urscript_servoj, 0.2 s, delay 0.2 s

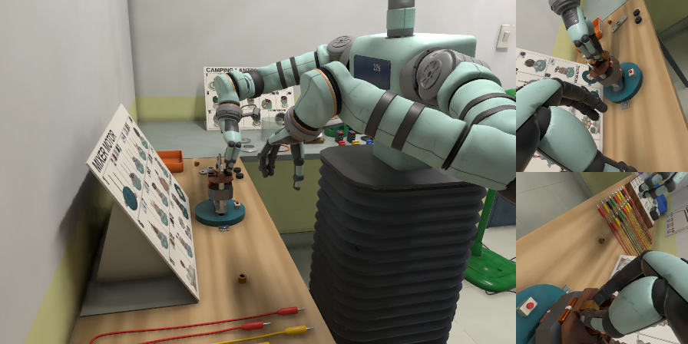R joints 70 35 -59 100 93 -70 0, 472 36 128, 17 0 -99, 1 100 0, 2, tips 14 29 105, 13 49 105, 5 37 56. L joints 24 74 -7 125 118 -83 6, 402 256 187, 0 -1 -100, -47 88 -1, 64, tips 13 -1 105, 20 -78 106, 5 -78 105. Torso joints 230. Base. Camera 594 889 452, -21 -91 -36, -98 21 4
servoj([1.2300, 0.6145, -1.0264, 1.7493, 1.6154, -1.2229, 0.0005]) # right
rq_move(250) # right
set_thumb([0.014, 0.029, 0.105]) # right
set_index([0.013, 0.049, 0.105]) # right
set_middle([0.005, 0.037, 0.056]) # right
servoj([0.4276, 1.2953, -0.1240, 2.1828, 2.0533, -1.4430, 0.1007]) # left
rq_move(53) # left
set_thumb([0.013, -0.001, 0.105]) # left
set_index([0.020, -0.078, 0.106]) # left
set_middle([0.005, -0.078, 0.105]) # left
set_torso([0.230])
set_base([0.000, 0.000, 0.0000])

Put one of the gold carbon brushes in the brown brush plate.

servoj([1.2277, 0.6135, -1.0271, 1.7480, 1.6133, -1.2213, -0.0014]) # right
rq_move(245) # right
set_thumb([0.014, 0.028, 0.105]) # right
set_index([0.013, 0.051, 0.105]) # right
rq_move(54) # left
set_thumb([0.013, -0.002, 0.105]) # left
set_index([0.020, -0.077, 0.106]) # left
